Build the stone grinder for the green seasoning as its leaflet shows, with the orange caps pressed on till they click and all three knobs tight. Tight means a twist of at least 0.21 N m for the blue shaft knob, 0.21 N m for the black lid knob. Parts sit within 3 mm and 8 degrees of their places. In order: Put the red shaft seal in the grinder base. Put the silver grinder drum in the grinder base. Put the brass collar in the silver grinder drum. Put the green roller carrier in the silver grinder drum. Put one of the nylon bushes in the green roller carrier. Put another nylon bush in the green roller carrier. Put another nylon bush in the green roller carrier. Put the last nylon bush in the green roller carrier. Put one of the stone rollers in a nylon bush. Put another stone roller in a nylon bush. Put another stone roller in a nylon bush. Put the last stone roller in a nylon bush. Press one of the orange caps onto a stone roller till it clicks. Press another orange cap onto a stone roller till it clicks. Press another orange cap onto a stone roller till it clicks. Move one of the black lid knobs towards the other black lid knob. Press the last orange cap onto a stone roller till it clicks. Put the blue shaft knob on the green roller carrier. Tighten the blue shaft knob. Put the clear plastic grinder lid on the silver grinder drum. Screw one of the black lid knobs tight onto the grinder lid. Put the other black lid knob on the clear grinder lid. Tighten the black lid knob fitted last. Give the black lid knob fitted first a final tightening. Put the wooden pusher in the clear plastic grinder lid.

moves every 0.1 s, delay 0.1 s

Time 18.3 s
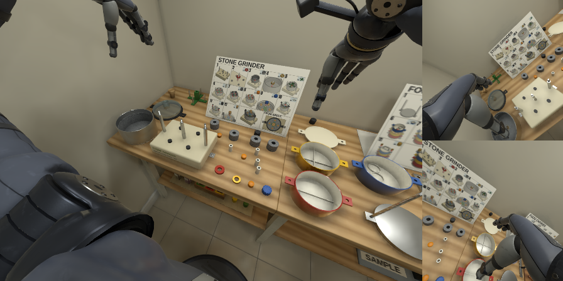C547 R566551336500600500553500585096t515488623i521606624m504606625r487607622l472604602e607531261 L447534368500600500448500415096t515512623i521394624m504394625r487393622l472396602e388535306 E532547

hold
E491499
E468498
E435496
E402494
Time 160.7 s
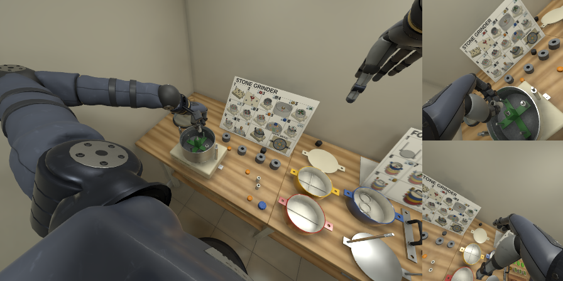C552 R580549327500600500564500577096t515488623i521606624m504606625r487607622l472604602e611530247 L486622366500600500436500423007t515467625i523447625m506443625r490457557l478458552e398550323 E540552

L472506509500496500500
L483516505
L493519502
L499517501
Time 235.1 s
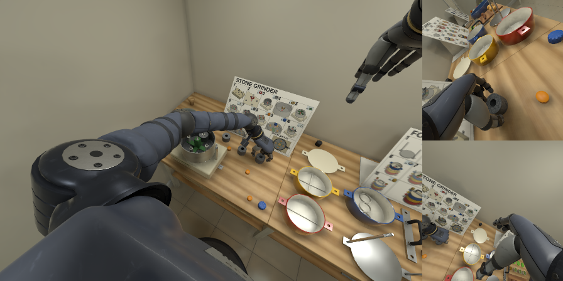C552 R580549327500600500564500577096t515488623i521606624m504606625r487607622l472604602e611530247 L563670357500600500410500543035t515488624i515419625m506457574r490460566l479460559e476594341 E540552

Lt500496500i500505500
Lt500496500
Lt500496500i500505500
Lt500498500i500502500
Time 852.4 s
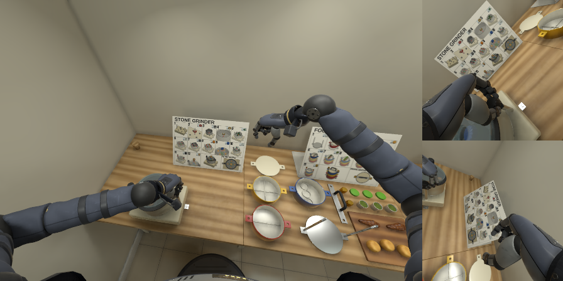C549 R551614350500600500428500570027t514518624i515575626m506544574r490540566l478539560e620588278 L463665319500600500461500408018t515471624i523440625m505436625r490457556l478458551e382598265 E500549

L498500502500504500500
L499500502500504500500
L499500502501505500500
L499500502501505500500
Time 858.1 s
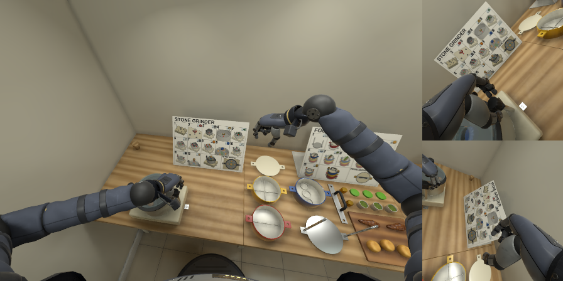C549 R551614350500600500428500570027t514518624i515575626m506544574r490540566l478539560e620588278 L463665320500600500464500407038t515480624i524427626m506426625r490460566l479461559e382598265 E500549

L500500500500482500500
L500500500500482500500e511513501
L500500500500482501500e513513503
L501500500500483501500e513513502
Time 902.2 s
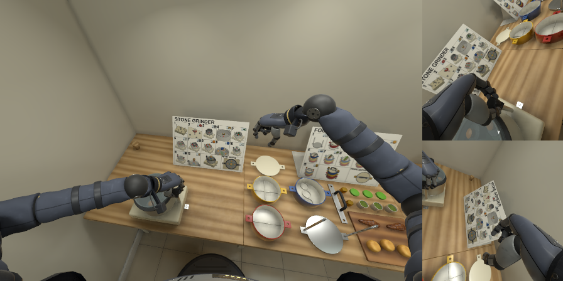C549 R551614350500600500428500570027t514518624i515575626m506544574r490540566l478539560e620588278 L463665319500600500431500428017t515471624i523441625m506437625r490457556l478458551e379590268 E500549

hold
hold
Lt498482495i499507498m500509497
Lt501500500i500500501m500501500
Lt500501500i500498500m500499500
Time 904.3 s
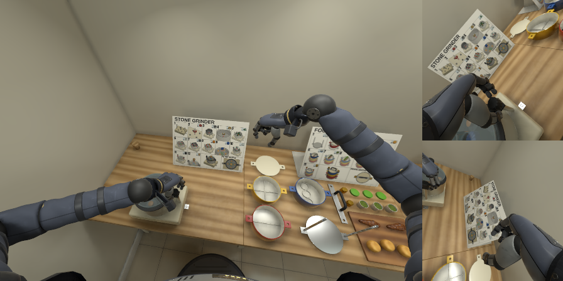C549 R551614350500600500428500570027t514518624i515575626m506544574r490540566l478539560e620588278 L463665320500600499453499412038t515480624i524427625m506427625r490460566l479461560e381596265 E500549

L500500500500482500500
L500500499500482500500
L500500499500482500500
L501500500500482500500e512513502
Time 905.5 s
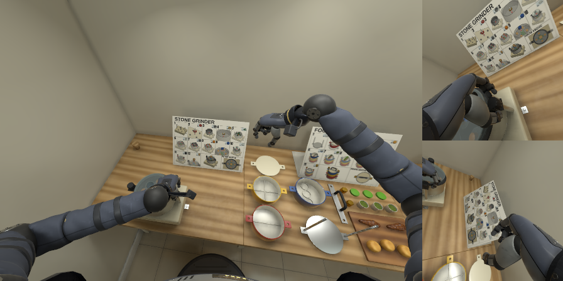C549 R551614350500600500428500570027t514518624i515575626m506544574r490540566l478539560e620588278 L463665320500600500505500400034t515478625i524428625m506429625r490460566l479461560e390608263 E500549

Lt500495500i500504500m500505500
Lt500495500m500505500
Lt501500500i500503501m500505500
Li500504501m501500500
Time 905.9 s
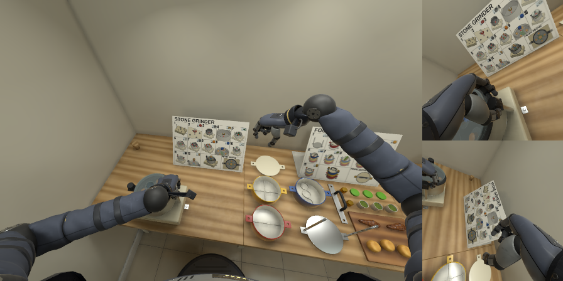C549 R551614350500600500428500570027t514518624i515575626m506544574r490540566l478539560e620588278 L463665320500600500505500400025t515474625i524433625m506434625r490460566l479461560e390608263 E500549

L500500500i500505500
Li500507500
Li500507500
Li500506500m499500500
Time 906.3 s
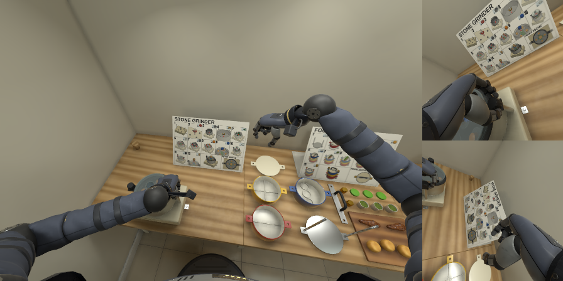C549 R551614350500600500428500570027t514518624i515575626m506544574r490540566l478539560e620588278 L463665320500600500505500400024t515475625i524439626m507434626r490460566l479461560e390608263 E500549

Lt501486497i498506497m499506498r500499499l500500499
Lt502475492i497511495m499512495r500500497l500500497
Lt503467488i497515493m499515494l501500497
Lt502472490i498514494m500513495r500500497
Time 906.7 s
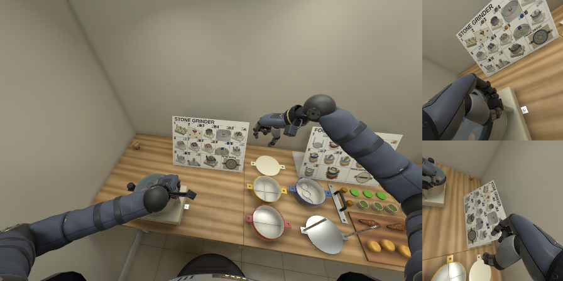C549 R551614350500600500428500570027t514518624i515575626m506544574r490540566l478539560e620588278 L463665319500600500505500400019t515473624i524440626m506436625r490460565l479461558e390608263 E500549

Lt502474491m500512495r500500497l501499497
Lt502471489i497515494m500514494r500500497
Lt502467486i496516493m499516493r500500497l500500498
Lt502466485i496517493m499516492r500500497l500500498
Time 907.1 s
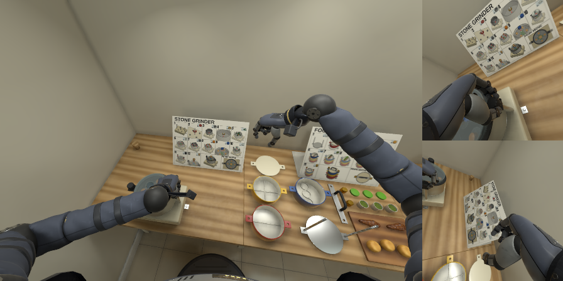C549 R551614350500600500428500570027t514518624i515575626m506544574r490540566l478539560e620588278 L463665320500600500505500400018t516472624i525441625m506436625r490460561l479460555e390608263 E500549

Ll500500498
L499500500500503500500t501470487i497516493m500515493r500499498l500499498
L499499500500506500500t500477492i497512496m500511496r500499498
L499499500500507500500t500473490i497514495m500513495l500499499
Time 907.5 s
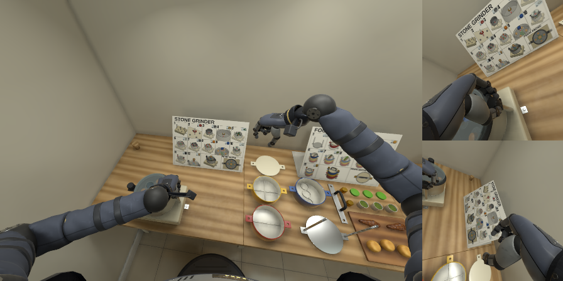C549 R551614350500600500428500570027t514518624i515575626m506544574r490540566l478539560e619588278 L463665320500600500503500400017t517471624i525441625m506436625r490460558l479460552e389608263 E500549

L499500500500507500500t500470488i497516494m500515494r499499499l500499499
L499500500500507500500t500466485i496518492m500516492
L499500500500507500500r500498499l500499500
L499500500500507500500l500499500
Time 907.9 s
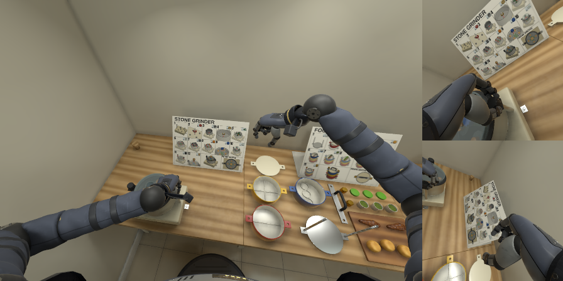C549 R551614350500600500428500570027t514518624i515575626m506544574r490540566l478539560e620588278 L463665320500600500493500400018t517471624i524441625m507436625r490459557l478459551e387606263 E500549

L499500500500507500500
L499500500500507500500
L498499500500507500500
L498499500500507500500t498466486
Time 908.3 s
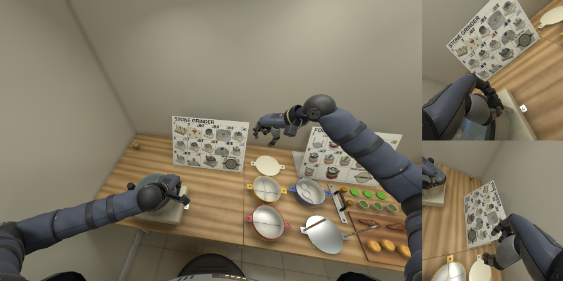C549 R551614350500600500428500570027t514518624i515575626m506544574r490540566l478539560e619588278 L463665320500600500483500401018t518471624i522440625m507437624r490457556l478458551e385604263 E500549

L498500500500507501500
L498500500500507501500
L498500500500507500500
L498500501500507500500t496467485i499518493
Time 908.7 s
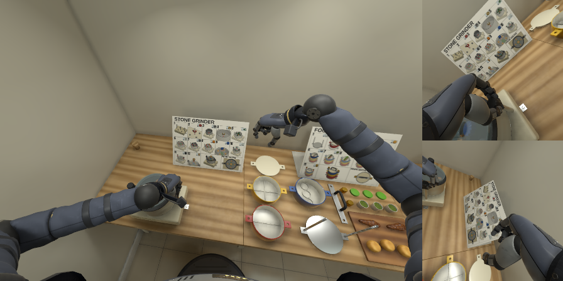C549 R551614350500600500428500570027t514518624i515575626m506544574r490540566l478539560e619588278 L463665320500600500472500404018t518471624i522440625m507437624r490457556l478458551e383601263 E500549

L498500501500507500500
L498500501500507500500
L498500501500507500500i497513495
L498500502500507500500
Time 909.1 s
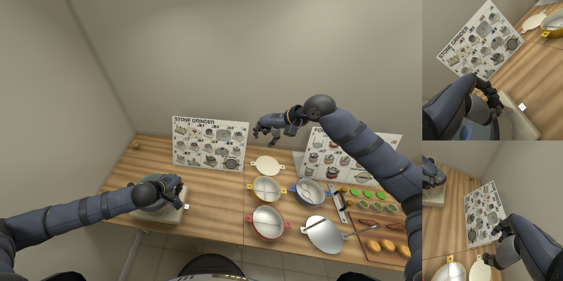C549 R551614350500600500428500570027t514518624i515575626m506544574r490540566l478539560e619588278 L463665320500600500464500407016t518471624i524443625m507437624r490457556l478458551e382599263 E500549

L498500502500508500500
L498500502500508500500t495467486
L498499502500507500500
L498499502501507501500
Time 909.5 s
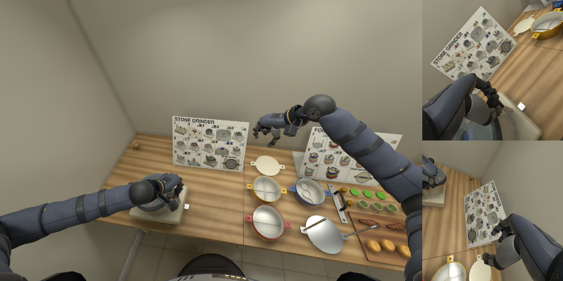C549 R551614350500600500428500570027t514518624i515575626m506544574r490540566l478539560e619588278 L463665319500600500453500412016t518471624i524442625m507436624r490457556l478458551e381596264 E500549

L498500503501507501500
L498500503500507500500
L498499503500507500500
L498500503500507500500t494467486i498512495
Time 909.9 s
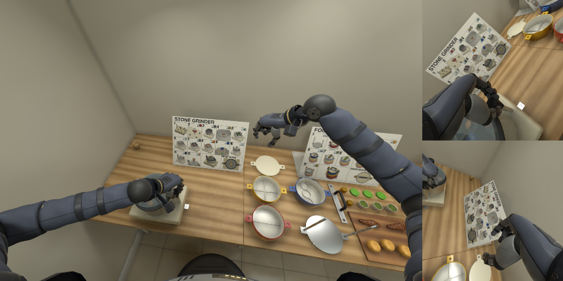C549 R551614350500600500428500570027t514518624i515575626m506544574r490540566l478539560e619588278 L463665320500600500445500416016t518471624i524443625m507437624r490457556l478458551e380595265 E500549

L498500503500507500500e497490506
L498499503500507500500
L498499504501507500500t494467485i497510496m498517492
L498499504501507500500
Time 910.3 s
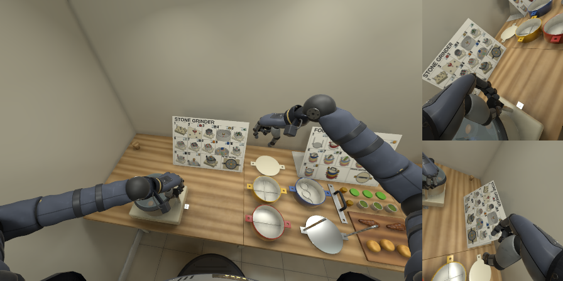C549 R551614350500600500428500570027t514518624i515575626m506544574r490540566l478539560e619588278 L463665319500600499436500423016t517471624i525444625m507436624r490457556l478458551e379591267 E500549

L498499504501507500500
hold
L497499505500502501500
hold
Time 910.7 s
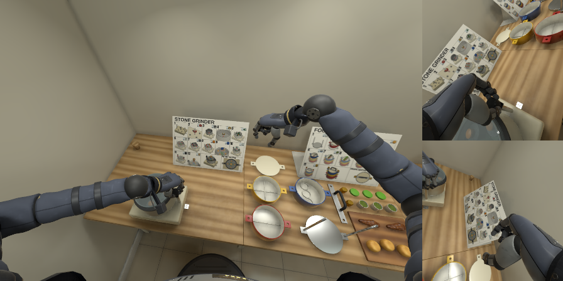C549 R551614350500600500428500570027t514518624i515575626m506544574r490540566l478539560e619588278 L463665319500600500431500428016t516471624i524443625m505436624r490457556l478458551e379590268 E500549

hold
hold
L498499505
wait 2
L498498504
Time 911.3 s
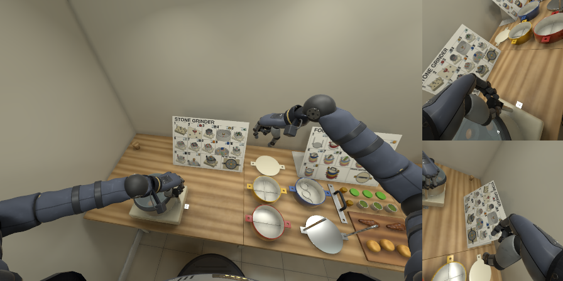C549 R551614350500600500428500570027t514518624i515575626m506544574r490540566l478539560e619588278 L463665319500600499430500428016t516471624i524443625m505436624r490457556l478458551e379590269 E500549

hold
L498498505
L498497505t494467485
hold
L498497505
L498496505
hold
L500500501500500500500
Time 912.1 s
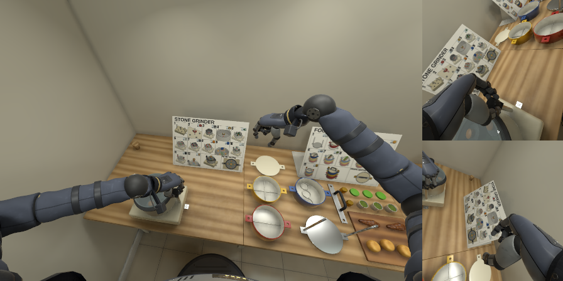C549 R551614350500600500428500570027t514518624i515575626m506544574r490540566l478539560e619588278 L463665319500600499430499428016t515471624i524443625m505436625r490457556l478458551e378590268 E500549

hold
L499500501
L499500502
hold
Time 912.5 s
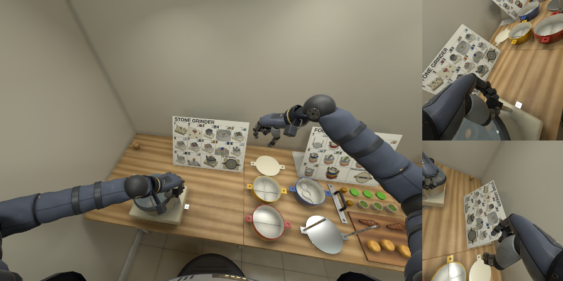C549 R551614350500600500428500570027t514518624i515575626m506544574r490540566l478539560e620588278 L463665319500600499431500428016t513470624i523443625m504435625r490457556l478458551e379590268 E500549

hold
L500500500500500500500
Lm501519491
hold
hold
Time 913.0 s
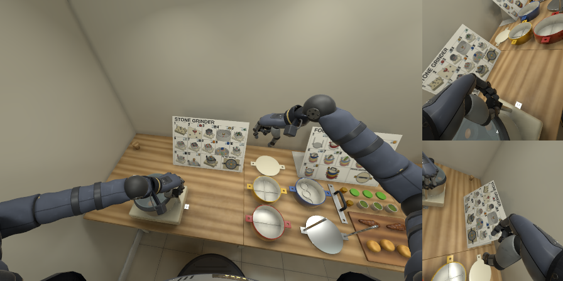C549 R551614350500600500428500570027t514518624i515575626m506544574r490540566l478539560e620588278 L463665318500600499431500428015t512470624i523444624m505435625r490457556l478458551e379590268 E500549

L500500500500500500500
hold
Lt499468486i499508497
hold
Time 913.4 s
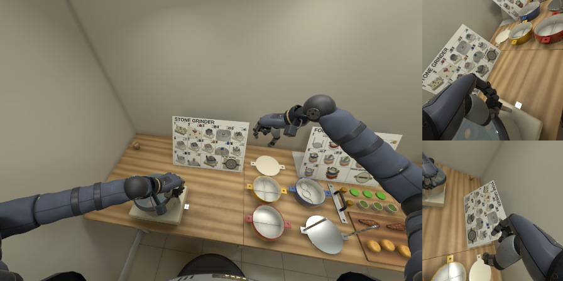C549 R551614350500600500428500570027t514518624i515575626m506544574r490540566l478539560e620588278 L463665318501600499431500428015t512470623i523445624m506435625r490457556l478458551e379590267 E500549

Lt499474490i499506498m500517493
Lt499490497i499502499m500507498
Lt500501500i499499500m500499500
Lt499502500i500497500m500498500
Lt499502500i500497500m500497500
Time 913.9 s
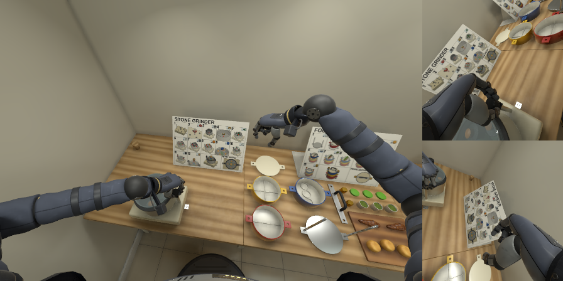C549 R551614350500600500428500570027t514518624i515575626m506544574r490540566l478539560e620588278 L463665318500600499431500428018t513472624i523444624m506433625r490457556l478458551e379590267 E500549

Lt499503500i500496500m500496500
Lt501509500i500484501m500491500r500502503l500500502
Lt502508500m500494500r500502506l501502505
Lm500498500r500502506l501503505
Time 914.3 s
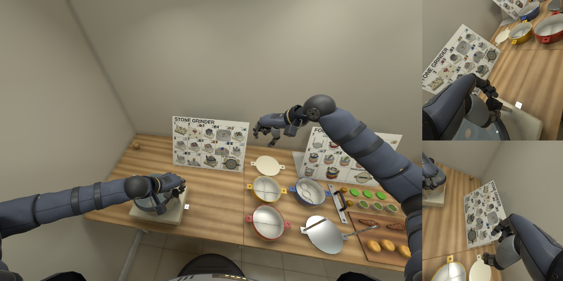C549 R551614350500600500428500570027t514518624i515575626m506544574r490540566l478539560e620588278 L463665318500600499431500428034t512478624i524433625m506426625r490459558l478458552e379590267 E500549

Lt502501500r500500502l500502504
Li500499500r500500502l500500503
Lr500500502l500500502
L500500500500499500500l500500502
L500500501500494500500r500500502
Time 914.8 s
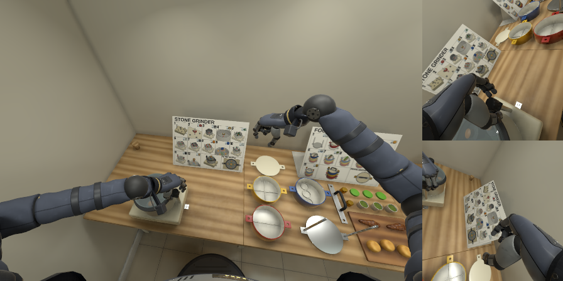C549 R551614350500600500428500570027t514518624i515575626m506544574r490540566l478539560e620588278 L463665318500600499431500428040t515481624i524426625m506426625r490460563l479460558e379590267 E500549

L499499502500487500500r500500502
L499499502500483500500
L500499501500482500500
L500500500500482500500
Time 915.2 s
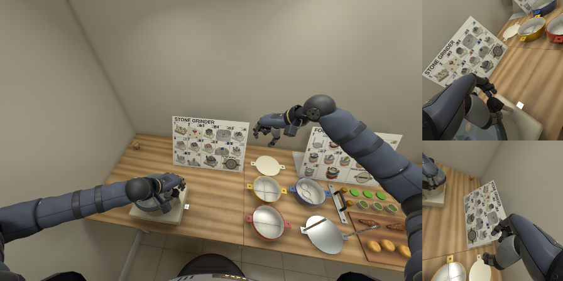C549 R551614350500600500428500570027t514518624i515575626m506544574r490540566l478539560e620588278 L463665319501600499444500417040t515481624i524426625m506426625r490460565l478461559e380594265 E500549

L500500500500482501500
L500499500500482501500
L500499500500482500500
L500500500500482500500
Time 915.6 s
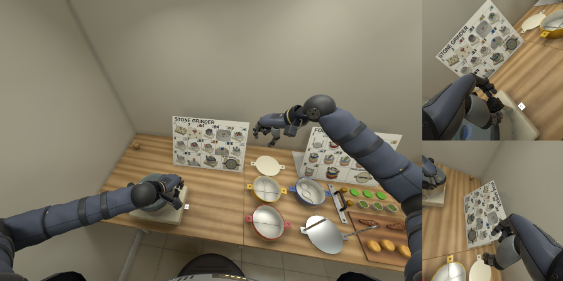C549 R551614350500600500428500570027t514518624i515575626m506544574r490540566l478539560e620588278 L463665319500600499468499405040t515481624i524426625m506426625r490460566l478461559e383600263 E500549

L500500500500482501500e511513500
L500500500500482501500e512512502
L500500500500483500500
L499500500500489500500
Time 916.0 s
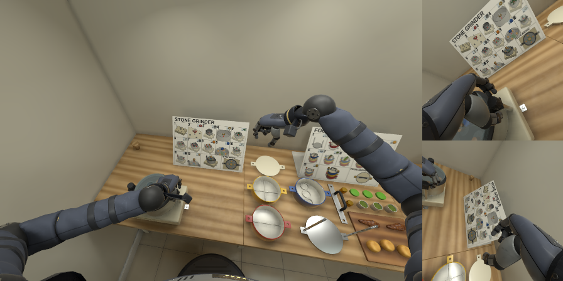C549 R551615350500600500428500570027t514518624i515575626m506544574r490540566l478539560e620588278 L463665319501600499495499400040t515481624i524426625m506426625r490460566l478461559e388606263 E500549

L500500500
hold
hold
Lt500497500i500503500m500503500
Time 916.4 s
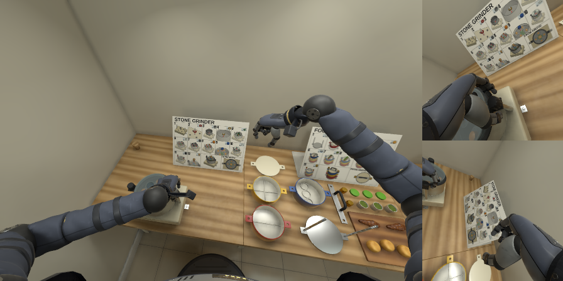C549 R551615350500600500428500570027t514518624i515575626m506544574r490540566l478539560e620588278 L463665319501600499505499400040t515481624i524426625m506426625r490460566l478461559e390608262 E500549

Lt500496500i500505500m500505500
L500501500t500496500m500505500
Lt500497500i500505500m500505500
Lt500497500i500505500m500505500
Lt500497500i500505500m500505500
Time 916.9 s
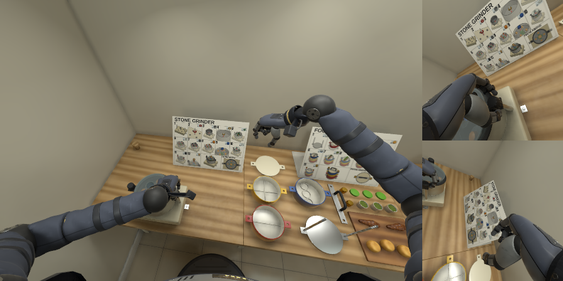C549 R551615350500600500428500570027t514518624i515575626m506544574r490540566l478539560e620588278 L463665319501600499505499400030t515477624i524431625m506432625r490460566l478461559e390608262 E500549

Lt500497500i500505500m501500500
Lt500497500i500505500m500499499
Lt500497501i499500500
Lt500496501i500499500
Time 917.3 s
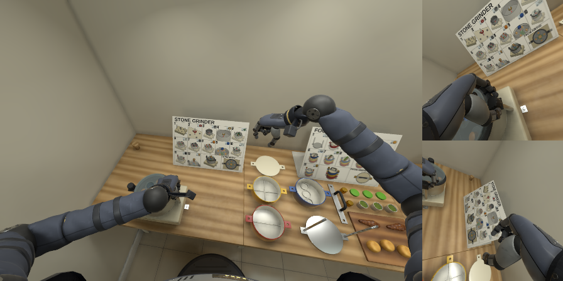C549 R551615350500600500428500570027t514518624i515575626m506544574r490540566l478539560e620588278 L463665319501600499505499400024t515473624i524436626m506433625r490460566l478461559e390608262 E500549

Lt500498500
Lt500492497i499508498m500504499r500500499
Lt501484494i498513496m500509497r500500497l501500498
Lt502478492i498515495m500512496
Lr500500497l501499497
